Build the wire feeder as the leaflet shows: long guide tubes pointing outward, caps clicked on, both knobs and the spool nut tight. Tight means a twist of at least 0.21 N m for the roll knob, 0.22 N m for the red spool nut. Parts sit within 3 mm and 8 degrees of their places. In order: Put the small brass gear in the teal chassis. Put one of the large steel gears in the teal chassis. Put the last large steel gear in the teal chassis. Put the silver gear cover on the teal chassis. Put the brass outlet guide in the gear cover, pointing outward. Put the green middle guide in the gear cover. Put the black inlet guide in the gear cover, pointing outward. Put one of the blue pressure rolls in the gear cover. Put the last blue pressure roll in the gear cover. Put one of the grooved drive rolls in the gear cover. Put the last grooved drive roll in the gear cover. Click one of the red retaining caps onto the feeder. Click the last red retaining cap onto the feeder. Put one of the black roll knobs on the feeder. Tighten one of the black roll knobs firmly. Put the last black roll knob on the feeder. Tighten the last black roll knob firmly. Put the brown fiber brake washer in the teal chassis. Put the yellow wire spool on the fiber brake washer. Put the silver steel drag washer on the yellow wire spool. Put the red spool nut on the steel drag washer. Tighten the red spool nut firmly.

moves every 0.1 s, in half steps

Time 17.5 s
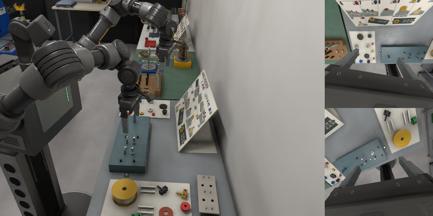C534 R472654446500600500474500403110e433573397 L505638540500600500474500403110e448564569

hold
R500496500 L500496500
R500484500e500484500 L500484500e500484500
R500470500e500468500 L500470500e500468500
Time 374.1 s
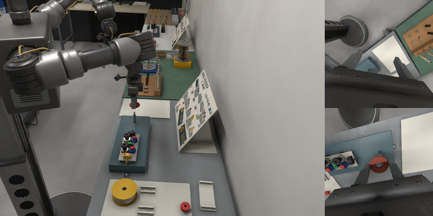C534 R467680519500600500502500600052e481583466 L431650576500600500579500562090e397554619

R500532506
R499528502
R498522499
R501516498
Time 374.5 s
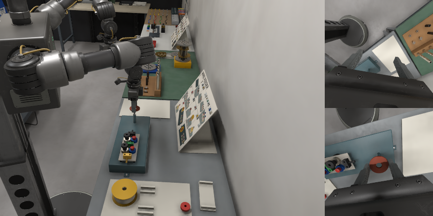C534 R467685520500600500501500600052e480587467 L431650576500600500579500562090e397554619

R501514498
R500512500
hold
hold
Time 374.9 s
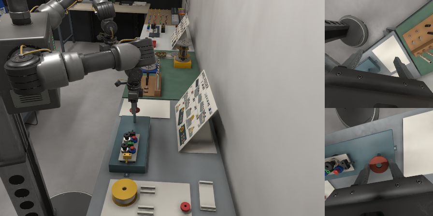C534 R467687520500600500501500600052e480589468 L431650576500600500579500562090e397554619

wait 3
R500502500
R500506500
R498510499
R498512499
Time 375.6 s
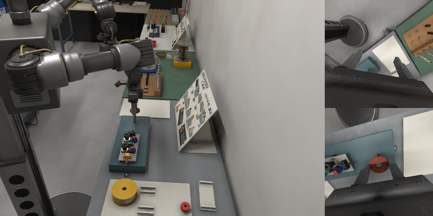C534 R467688520500600500501500600052e480590468 L431650576500600500579500562090e397554619

R498516499
R498520499
R499522497
R501520498
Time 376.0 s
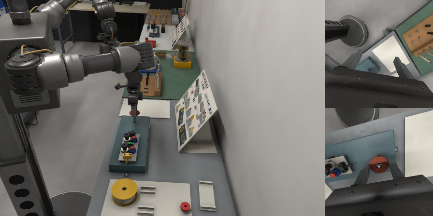C534 R467692520500600500501500600052e480593468 L431650576500600500579500562090e397554619

R501516498
R500514500
R501512498
R501510498
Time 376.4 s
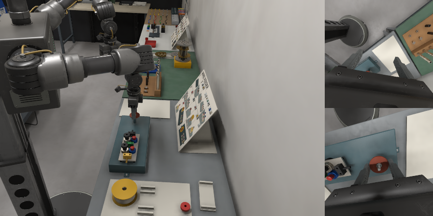C534 R467696520500600500501500600052e479596469 L431650576500600500579500562090e397554619

hold
hold
hold
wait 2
R502504501
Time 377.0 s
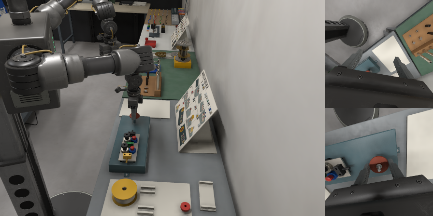C534 R467696520500600500501500600052e479596468 L431650576500600500579500562090e397554619

R502510501
R503514499
R503518499e496506505
R503522499
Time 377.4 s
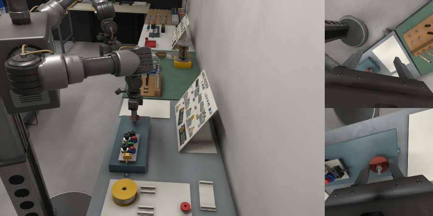C534 R467699520500600500501500600052e479598469 L431650576500600500579500562090e397554619

R503524499
R503524499
R503520499
R503514499
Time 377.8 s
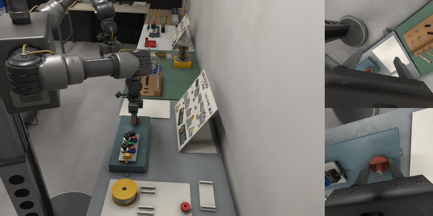C534 R467704520500600500501500600052e478601470 L431650576500600500579500562090e397554619

R503512499
R503510499
R503508499
hold
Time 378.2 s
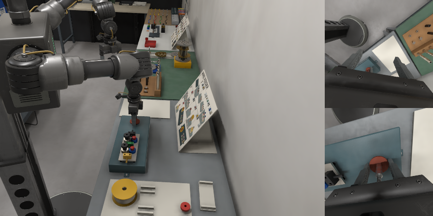C534 R467706520500600500501500600052e478602470 L431650576500600500579500562090e397554619

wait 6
R503502499
R503502499501502498516
hold
R503500499500500500500
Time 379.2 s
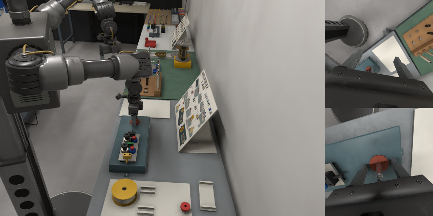C534 R467706520501600500502500600068e478603470 L431650576500600500579500562090e397554619

hold
hold
hold
hold
hold
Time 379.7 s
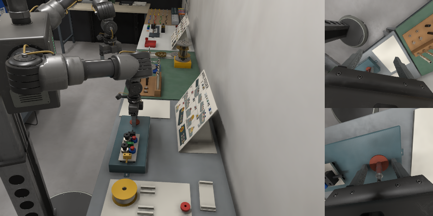C534 R467706520500600500502500600068e478603470 L431650576500600500579500562090e397554619

R500484500
R500464500500500500506
R500446500
R498432499
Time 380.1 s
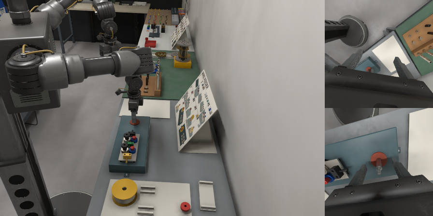C534 R467698520500600500502500600074e479598469 L432650576500600500579500562090e397554619

R497416497
R499408491500500500504
R501420463e520434462
R500448433497500501503
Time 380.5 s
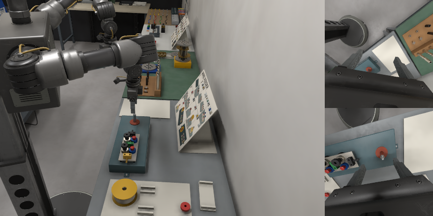C534 R467680515501600500502500600081e482585464 L431650577500600500579500562090e397553619

R501476410
R501496398499500502504
R502502394
R501502396500500500503
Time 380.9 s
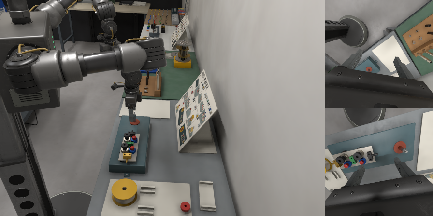C534 R467679493500600500502500600088e489582447 L432650576500600500579500562090e398553619

R501504398e520494416
R500504399498500499504
R498504399
R501504398499500502503
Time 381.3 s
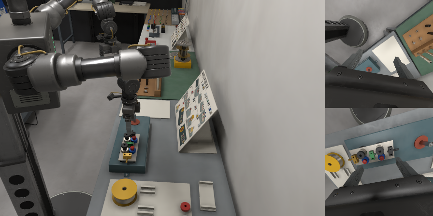C534 R467680471501600500502500600095e493581428 L431650576500600500579500562090e397554619

R501506398
R501504398500500500504
R499504395e492498399
R498502399498500499503
